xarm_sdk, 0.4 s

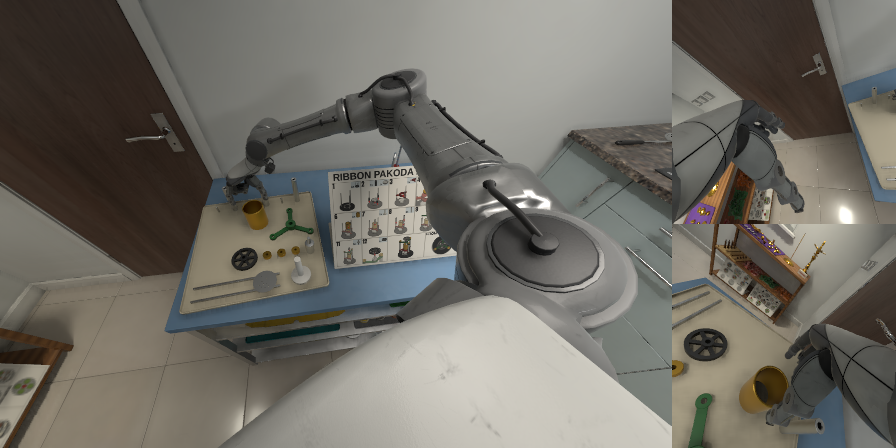R 714 -113 123, 0 0 -100, 41 91 0, 58, tips 10 0 134, 16 102 136, 7 47 80, -11 44 71. L 583 315 465, 0 0 -100, -100 0 0, 104, tips 9 10 133, 25 -112 135, 7 -113 135, -11 -113 131. Base. Head -35 50. Camera 119 -43 640, 52 -37 -77, -57 -82 0
right.set_servo_cartesian([713.6, -113.1, 122.8, 179.9, -0.3, 155.6])
right.set_gripper_position(478)
right.move_thumb(10.3, -0.1, 134.2)
right.move_index(16.4, 102.1, 135.6)
right.move_middle(7.1, 46.7, 80.1)
right.move_ring(-10.7, 43.6, 71.1)
left.set_servo_cartesian([582.8, 314.7, 464.5, 179.8, -0.1, -89.9])
left.set_gripper_position(850)
left.move_thumb(8.8, 9.9, 133.1)
left.move_index(24.9, -112.5, 134.8)
left.move_middle(6.5, -112.6, 135.3)
left.move_ring(-11.3, -113.2, 131.3)
base.move(0.0, 0.0, 0.0)
head.move(-35.0, 50.4)

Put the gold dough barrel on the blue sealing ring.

right.set_servo_cartesian([713.3, -115.1, 121.8, 179.9, -0.3, 155.6])
right.set_gripper_position(477)
right.move_thumb(10.5, 0.4, 134.3)
right.move_index(16.3, 101.5, 135.6)
right.move_middle(7.1, 46.7, 80.2)
right.move_ring(-10.7, 43.1, 70.9)
left.set_servo_cartesian([582.7, 314.6, 464.6, 179.9, 0.0, -89.9])
base.move(0.0, -0.1, 0.0)
head.move(-34.9, 50.4)
